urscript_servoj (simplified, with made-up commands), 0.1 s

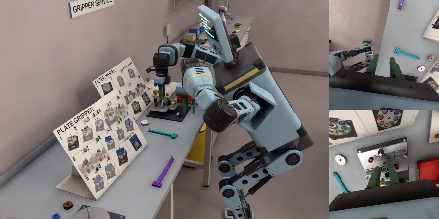R joints 143 20 -94 93 107 -92 87, 511 -52 98, 0 0 -100, -24 -97 0, 22. L joints 157 64 -86 130 -57 106 -33, 350 270 172, -1 1 -100, 97 -24 -1, 32. Torso joints 276. Base. Camera 321 1596 828, 10 -89 -44, -99 -10 -1
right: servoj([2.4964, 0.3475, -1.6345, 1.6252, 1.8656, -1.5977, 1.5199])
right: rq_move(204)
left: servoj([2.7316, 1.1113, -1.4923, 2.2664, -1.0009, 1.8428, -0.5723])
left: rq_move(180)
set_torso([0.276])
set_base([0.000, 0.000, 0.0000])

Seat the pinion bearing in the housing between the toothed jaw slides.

right: servoj([2.4896, 0.3485, -1.6375, 1.6296, 1.8589, -1.5920, 1.5219])
right: rq_move(255)
